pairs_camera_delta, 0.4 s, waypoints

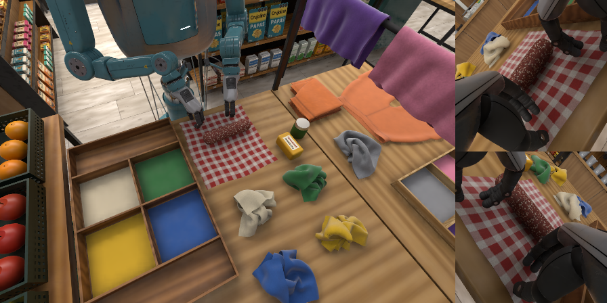R -126 -120 784, -4 53 85, 67 64 -37, 26, tips 15 26 125, 21 67 125, 4 67 125. L 1 -167 819, -4 53 85, -13 -84 52, 26, tips 15 -26 124, 21 -67 126, 4 -67 125. Base. Camera 1379, 4 -53 -85

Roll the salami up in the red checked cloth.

R: position x=+1 y=+4 z=+2 rotation rx=+0.1 ry=-0.1 rz=+0.0 grip=+1 thumb thumb_x=+0 thumb_y=+0 thumb_z=+0 index index_x=+0 index_y=+0 index_z=+0 middle middle_x=+0 middle_y=+0 middle_z=+0 | L: position x=+1 y=+4 z=+3 grip=+1 thumb thumb_x=+0 thumb_y=+0 thumb_z=+0 index index_x=+0 index_y=+0 index_z=+0 middle middle_x=+0 middle_y=+0 middle_z=+0 | base forward=+0 left=+0 turn_left=+0.0
